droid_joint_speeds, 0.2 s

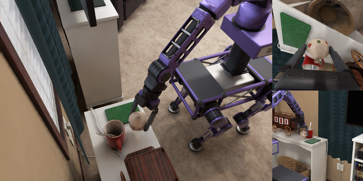R joints -26 64 -9 70 17 24 -11, 681 253 66, 36 13 -93, -35 94 0, 79. Torso joints 55. Camera 858 697 825, -22 -60 -76, -94 34 0

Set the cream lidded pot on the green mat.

[0.33, -0.01, 0.01, 0.04, 0.04, -0.04, -0.06, 0.14, 0.000]
